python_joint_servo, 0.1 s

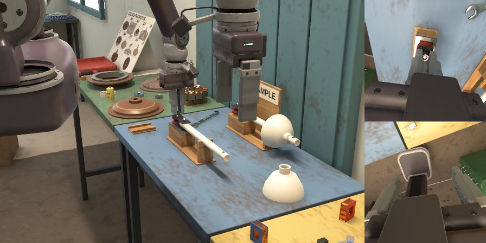R joints 0 19 16 116 0 30 0, 397 -191 1134, 0 0 -100, 0 -100 0, 94. L joints 30 61 25 67 0 28 67, 457 418 921, 0 0 -100, 99 13 0, 12. Torso joints 889. Camera 125 -855 1368, 25 90 -35, 96 -27 -2
right.servo_j([0.009, 0.325, 0.273, 2.017, -0.002, 0.527, -0.007])
right.gripper.move(0.094)
left.servo_j([0.525, 1.057, 0.429, 1.173, 0.002, 0.481, 1.176])
left.gripper.move(0.012)
torso.move(0.889)

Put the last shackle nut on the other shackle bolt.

left.servo_j([0.525, 1.063, 0.429, 1.169, 0.002, 0.479, 1.176])
left.gripper.move(0.000)
